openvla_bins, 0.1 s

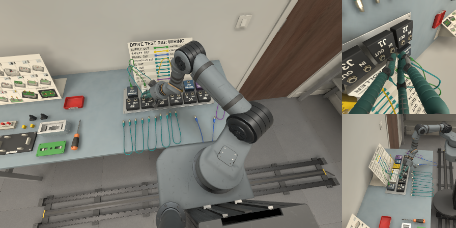R -169 -120 978, -64 6 76, -70 37 -62, 17. Base. Head -8 62. Camera 904, 0 -47 -88

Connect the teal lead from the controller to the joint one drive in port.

127 128 129 129 126 129 0 128 128 128 128 128
